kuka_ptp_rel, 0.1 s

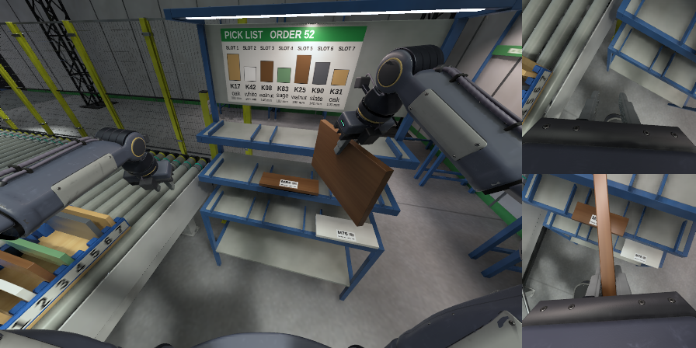R joints 18 13 48 63 -34 91 7, 492 -230 595, 41 7 -91, 18 -98 0, 18. L joints 22 5 24 89 -28 63 16, 492 320 455, 41 7 -91, 17 -99 0, 34. Torso joints 529. Base. Head 0 37. Camera 60 0 837, 80 0 -61, 0 -100 0

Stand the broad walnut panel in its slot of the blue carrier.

R: PTP_REL {A1 -0.04, A2 0.06, A3 0.00, A4 -0.04, A5 -0.05, A6 0.02, A7 0.02}
R: GRIP(0.0)
L: PTP_REL {A1 0.00, A2 0.05, A3 0.00, A4 -0.03, A5 -0.02, A6 0.00, A7 0.00}
SET_base({forward 0.6, left 0.1, turn_left 0.12})
